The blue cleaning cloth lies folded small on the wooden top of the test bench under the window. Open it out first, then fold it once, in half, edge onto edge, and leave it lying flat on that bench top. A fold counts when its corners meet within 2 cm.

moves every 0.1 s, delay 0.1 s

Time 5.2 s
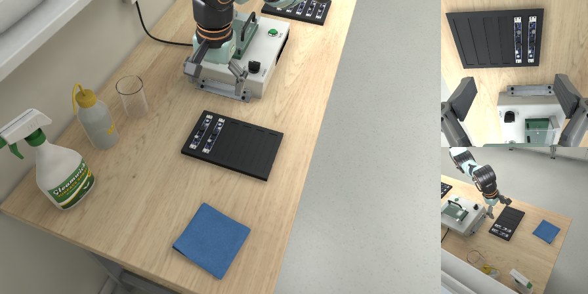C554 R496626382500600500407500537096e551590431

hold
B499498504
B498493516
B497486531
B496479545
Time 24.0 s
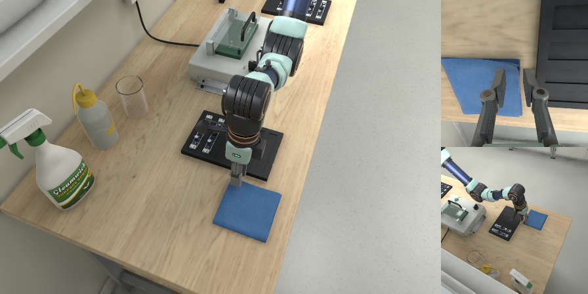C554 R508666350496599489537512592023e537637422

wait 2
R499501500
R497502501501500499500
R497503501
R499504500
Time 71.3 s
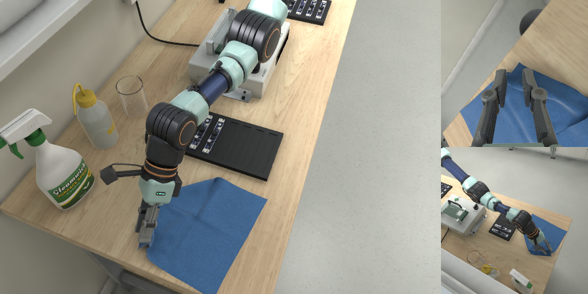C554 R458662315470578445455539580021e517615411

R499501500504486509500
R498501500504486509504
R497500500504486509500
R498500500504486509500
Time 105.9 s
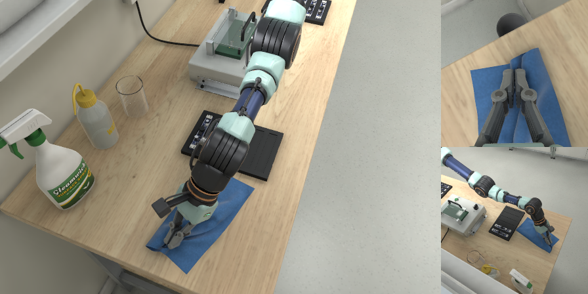C554 R473668312455580461434499575001e529616405

hold
hold
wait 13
R505497496
R510494492
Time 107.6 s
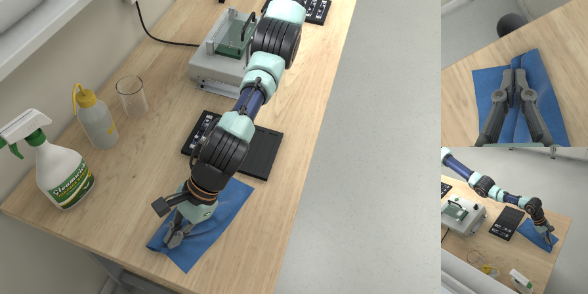C554 R473667312454580461434499575001e530616405

R513495490
R512499491
R507500495
R503499498
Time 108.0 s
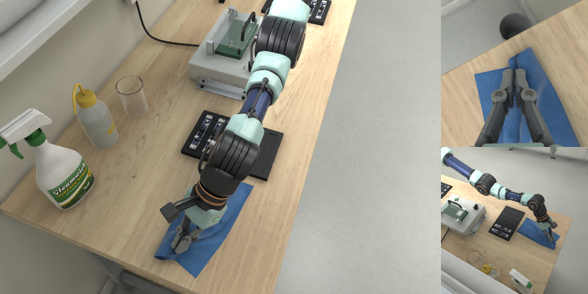C554 R478665308454580461434499575001e532613402

hold
hold
hold
hold
R500507500
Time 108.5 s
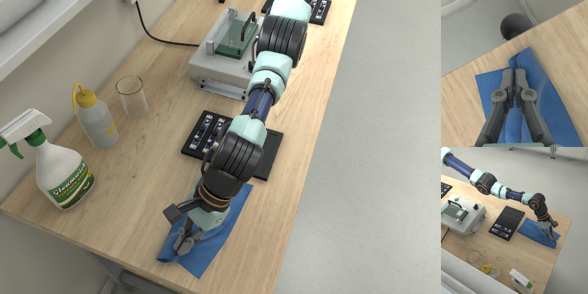C554 R479665308454580461434499575001e532613402

R500513500
R500509500
R500502500500500500514
R501500499500500500508
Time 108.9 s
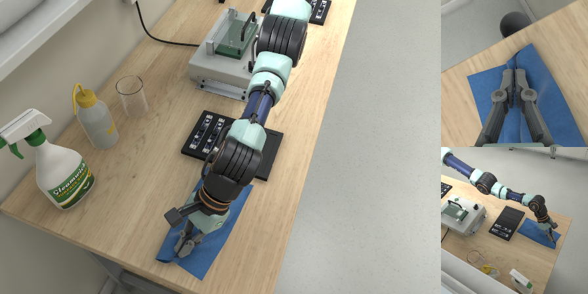C554 R479669308454580462434499575001e532612402

R502500498
hold
hold
R500500500
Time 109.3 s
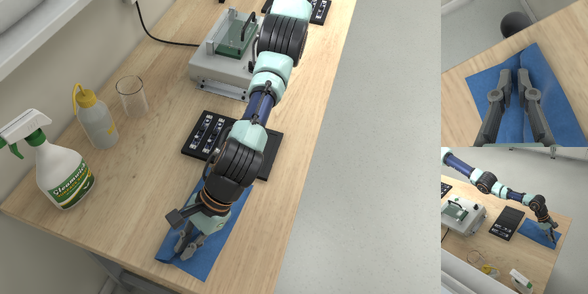C554 R479669308454580461434499575009e532611401

R500500499
hold
hold
R500500501500500500507
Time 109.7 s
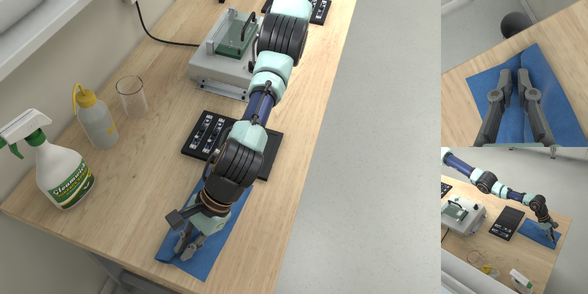C554 R479669307454580461434499575009e532610401

R499500502500500500514
R498500502
R498500502
hold
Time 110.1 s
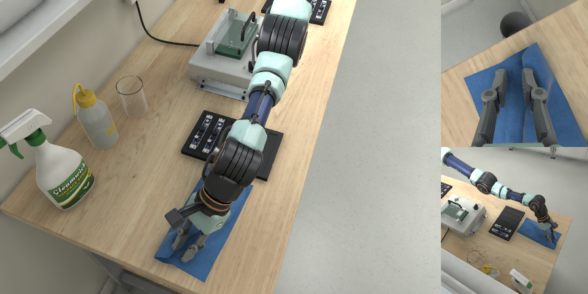C554 R479669308454580462434499575023e532612402

R500501500
R500503499
R500504500
hold
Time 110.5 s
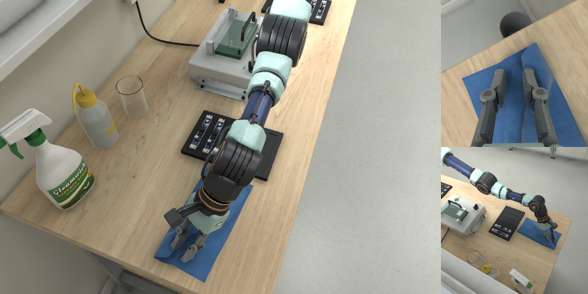C554 R478670308454580461434499575023e531611401

hold
R500501500
hold
R500501501500500500493
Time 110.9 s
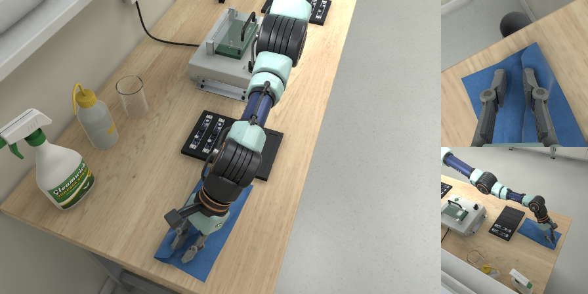C554 R478670308454580461434499575023e531611401

R499501502
R498501503500500500490
R497501503500500500492
R498500503
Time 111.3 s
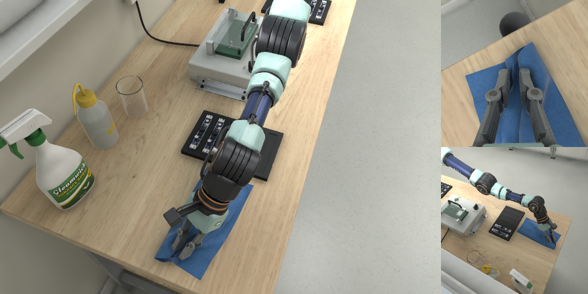C554 R478670309454580461434499575008e531613402

R499499502
R500498500
R500495499
R500495500
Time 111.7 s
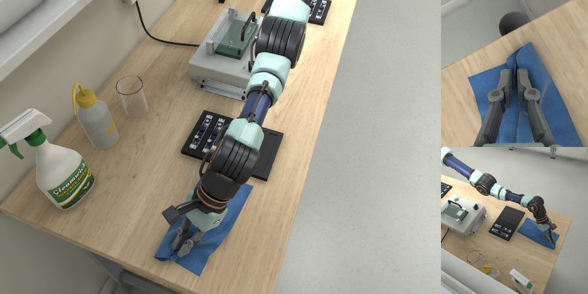C554 R477669309454580461434499575008e531614403

hold
hold
hold
R500498499
R500497500
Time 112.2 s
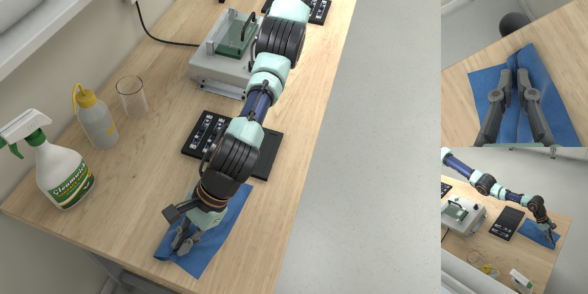C554 R478668309454580461434499575008e531614403

hold
R500500500
hold
hold
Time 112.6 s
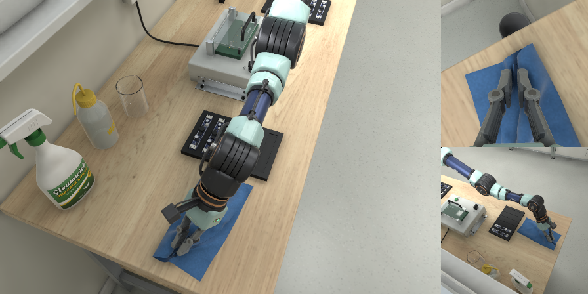C554 R478668309454580461434499575008e531614403

R499500501500500500497
hold
hold
hold
hold
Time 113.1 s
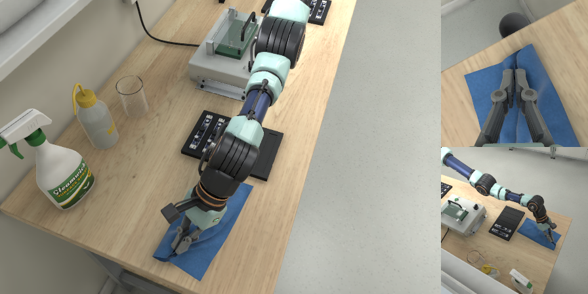C554 R477668310454580461434499575002e531614403

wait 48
R501499500
R504495498
R506492495
R504494496
hold
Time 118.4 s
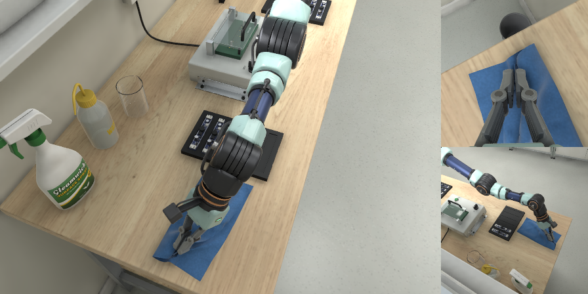C554 R479666309454580461434499575002e532614403

hold
hold
R499497499500494500500
R497495498500489499500
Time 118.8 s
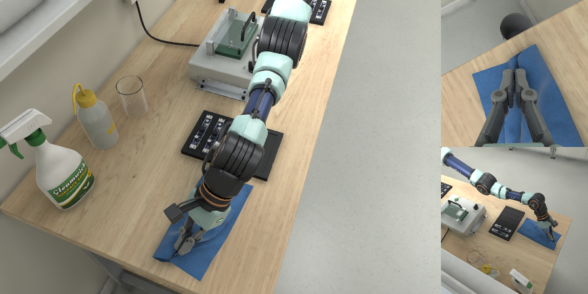C554 R479665308455580461433499574002e532614403

R495498498500487499500
R495500498500486499500
R496502499500486499500
R496503498500487499500
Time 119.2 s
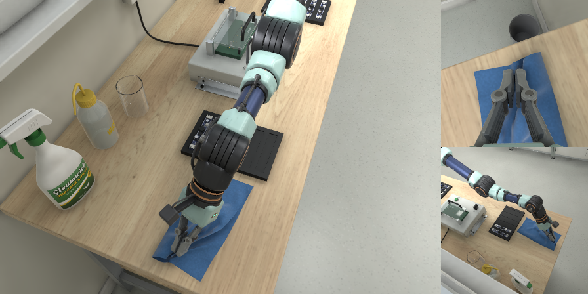C554 R477664307463581454421499561002e529615405

R495506498500490500500
R496508498500494500500
R498506499499497499500
hold
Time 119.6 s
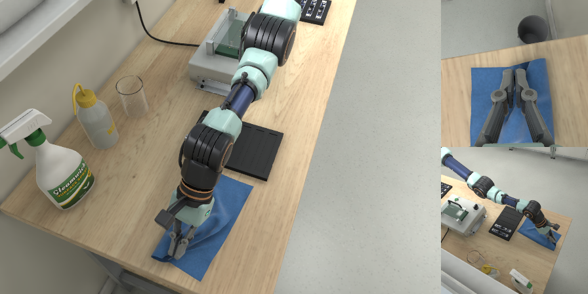C554 R476667307471581449413500548002e525613405

R500500500500500500500
hold
hold
hold
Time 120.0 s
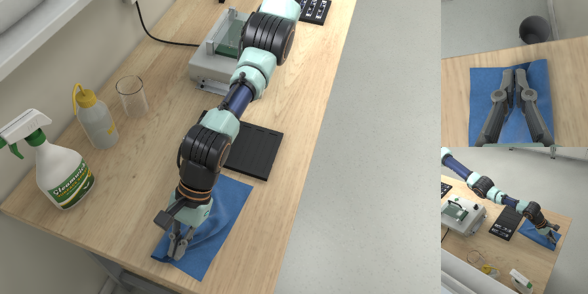C554 R475667306472581448412500548002e525613405

R506496497500501500500
R513492493500502500500
R517493490499502501500
R517497489499502501500
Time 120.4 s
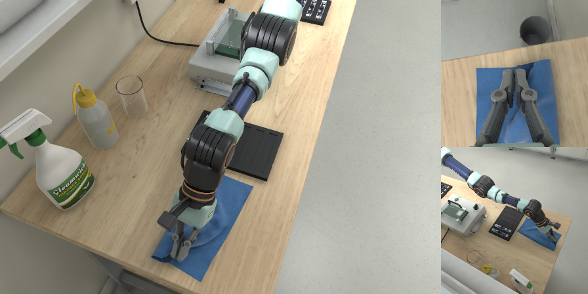C554 R478665305471581449413500549002e527613404

R518501489500502500500
R518503489500502500500
R515506491
R511508494
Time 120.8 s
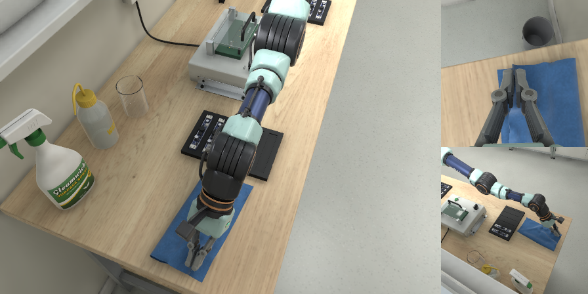C554 R487666300469580449415500552002e532610400

R505505497
R502502499
hold
hold
